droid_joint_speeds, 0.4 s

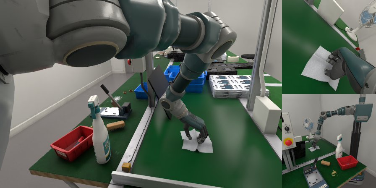R joints 61 77 -113 75 67 -68 147, 283 -622 12, -1 -1 -100, -66 -75 1, 22, tips 15 30 123, 21 65 124, 4 68 124, -12 65 122, -28 67 109. Torso joints 757. Camera -157 -122 485, 82 -45 -36, -51 -86 -7

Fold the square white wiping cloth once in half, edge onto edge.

[-0.01, 0.00, 0.00, 0.01, 0.00, 0.02, 0.00, 0.86, 0.000, 0.006, 0.001, -0.002, -0.011, 0.002, 0.000, -0.007, 0.001, 0.000, -0.009, 0.000, 0.000, -0.011, 0.000, 0.000]
